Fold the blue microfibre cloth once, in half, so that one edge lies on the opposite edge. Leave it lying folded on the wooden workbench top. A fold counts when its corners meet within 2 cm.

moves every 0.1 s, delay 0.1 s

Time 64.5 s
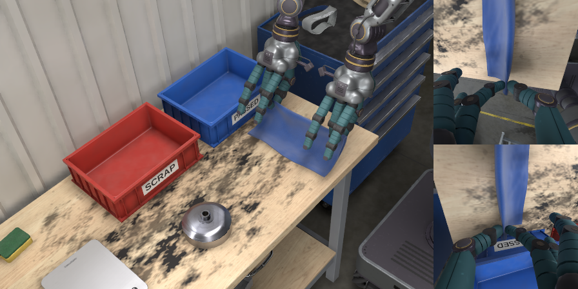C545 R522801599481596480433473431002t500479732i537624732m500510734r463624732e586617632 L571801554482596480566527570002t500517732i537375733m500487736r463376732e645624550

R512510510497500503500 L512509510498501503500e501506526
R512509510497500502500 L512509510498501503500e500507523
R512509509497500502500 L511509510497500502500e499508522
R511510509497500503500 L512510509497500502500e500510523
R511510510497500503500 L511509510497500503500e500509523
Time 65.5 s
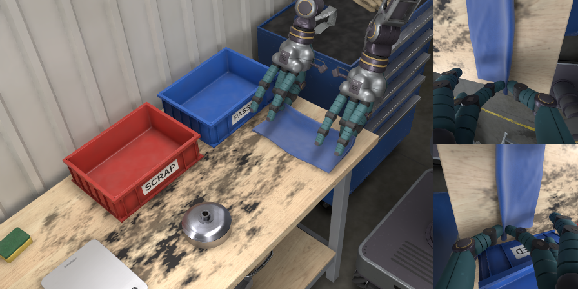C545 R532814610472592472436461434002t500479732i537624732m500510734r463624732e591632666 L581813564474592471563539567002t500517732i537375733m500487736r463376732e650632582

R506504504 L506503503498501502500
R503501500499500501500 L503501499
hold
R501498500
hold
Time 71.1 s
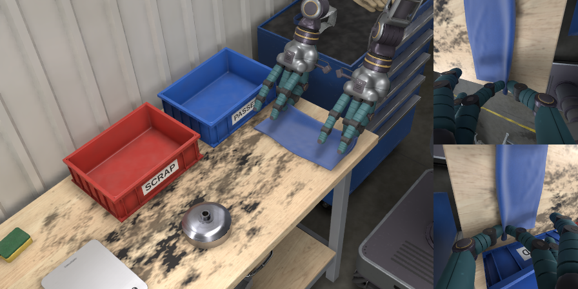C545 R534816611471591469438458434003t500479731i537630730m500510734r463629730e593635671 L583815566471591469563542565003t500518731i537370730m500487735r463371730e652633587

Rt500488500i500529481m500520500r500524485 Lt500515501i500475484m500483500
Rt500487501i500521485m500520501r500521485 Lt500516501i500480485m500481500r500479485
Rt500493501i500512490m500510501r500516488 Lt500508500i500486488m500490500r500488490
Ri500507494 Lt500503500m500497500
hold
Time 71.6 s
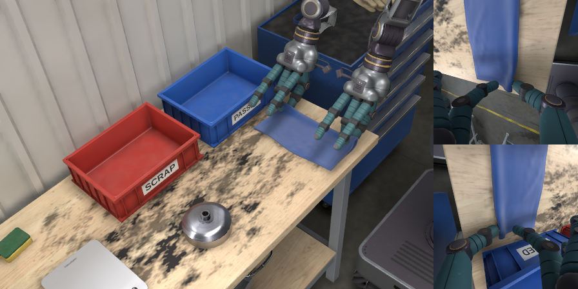C545 R534816611471591469438458434036t500466732i537663708m500531735r463663708e593635671 L583815566471591469563542565037t500534732i537338708m500469734r463337708e652633587

R502496501t500495500m500505500 L503496501t500505500m500496500r500499499
R504492502 L504492503
R507483505 L506483505t500505500m500495500
R510472507t500492500m500508500 L509473507t500508500m500492500
R511464508t500495500m500504500 L511465508t500505500m500495500
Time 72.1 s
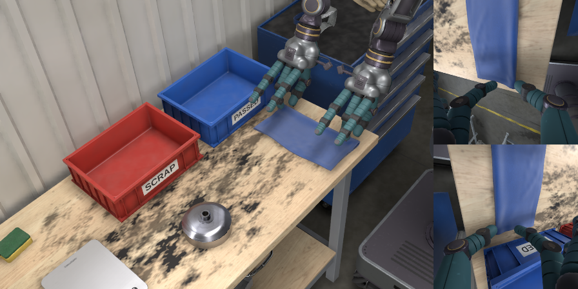C545 R535810613470591470437458434047t500461732i537664707m500537735r463664707e599630670 L584809568471591469563542565048t500539732i537336706m500463734r463336707e656628585

R510461507t500491500m500508500 L510462508t500509500m500491500
R508462507t500498500m500501500 L509462507t500502500m500498500
R507463506t500494500m500506500 L506463506t500506500m500494500
R506464505t500490500m500510500e529477487 L506464505t500510500m500490500e509480470
R505467504t500497500m500503500e522477480 L505467504500499499500t500504500m500496500e507483472
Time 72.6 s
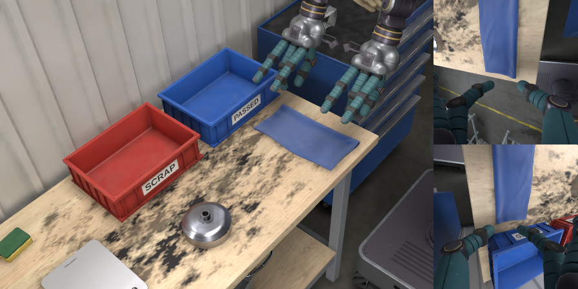C545 R539791617471591471437458434065t500452732i537664707m500546735r463664707e615614663 L588790571470590469563543565066t500548732i537336706m500454735r463336707e665615574

R504474502t500494500m500506500e511481476 L504475502t500507500m500494500
R503481501t500491500m500508500e503485476 L503482501t500509500m500492500
R501489501m500510500 L502490501
R500494500499500500500m500507500
hold
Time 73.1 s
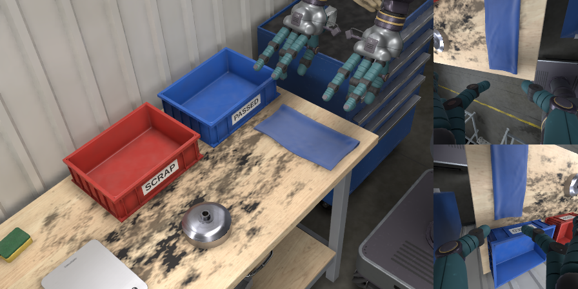C545 R540783618471591470437458434087t500442732i537664707m500557735r463664707e619606652 L589782572471591469563542566087t500559732i537336706m500443734r463336707e668611568

Rt500498500
hold
L502498499
hold
R503497500 L502498499
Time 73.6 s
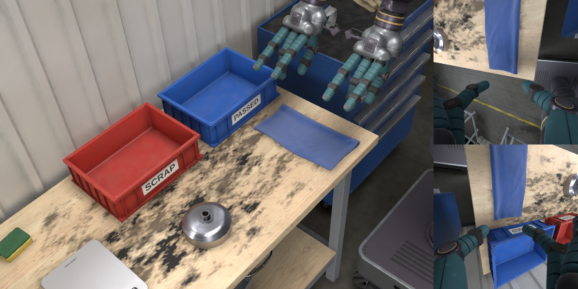C545 R539783618471591470437458435089t500440732i537664707m500557735r463664707e619606652 L589782572471591469563542566088t500560732i537336706m500443734r463336707e668611568

hold
hold
hold
hold
hold
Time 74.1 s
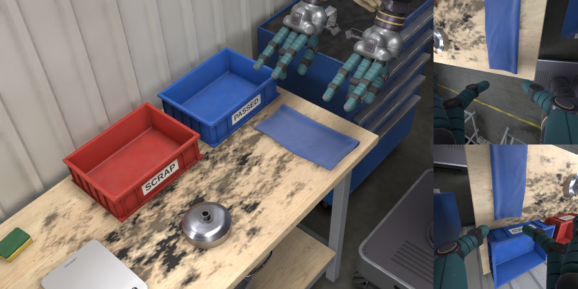C545 R540783618471591470437458435089t500440732i537664707m500557735r463664707e619606652 L589782572471591469563542566088t500560732i537336706m500443734r463336707e668610568

hold
hold
hold
hold
hold
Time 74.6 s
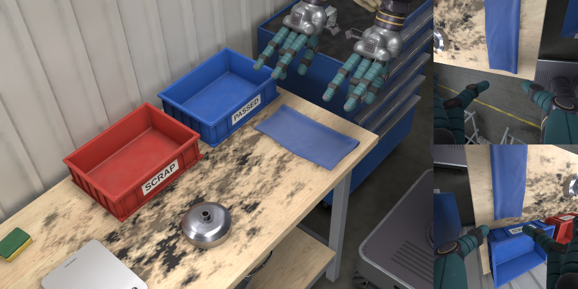C545 R540783618471591469437458435089t500440732i537664707m500557735r463664707e619606652 L589782572471591469563542566088t500560732i537336706m500443734r463336707e668610568

done
